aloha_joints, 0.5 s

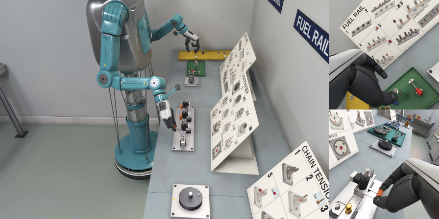R joints -14 17 23 108 -12 -72 85, 331 -533 936, 36 -3 -93, -1 -100 3, 5, tips 16 32 124, 16 59 126, 7 45 63. L joints 6 12 -20 127 -1 -92 23, 400 169 1024, 1 0 -100, -100 1 -1, 22, tips 15 -21 124, 16 -72 125, 7 -44 74. Torso joints 472. Base. Camera 431 -1445 1704, -12 80 -58, 99 11 -6
[0.098, 0.214, -0.343, 2.221, -0.015, -1.598, 0.396, 0.23, 0.015, -0.021, 0.124, 0.016, -0.072, 0.125, 0.007, -0.044, 0.074, -0.240, 0.298, 0.396, 1.893, -0.218, -1.248, 1.484, 0.05, 0.016, 0.032, 0.124, 0.016, 0.059, 0.126, 0.007, 0.045, 0.063, 0.472, 0.000, 0.000, 0.000]

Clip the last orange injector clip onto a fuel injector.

[0.097, 0.214, -0.343, 2.221, -0.015, -1.598, 0.396, 0.23, 0.015, -0.021, 0.124, 0.016, -0.072, 0.125, 0.007, -0.043, 0.073, -0.189, 0.317, 0.365, 1.849, -0.227, -1.259, 1.497, 0.00, 0.016, 0.046, 0.120, 0.018, 0.047, 0.121, 0.007, 0.045, 0.063, 0.472, 0.000, 0.000, 0.000]
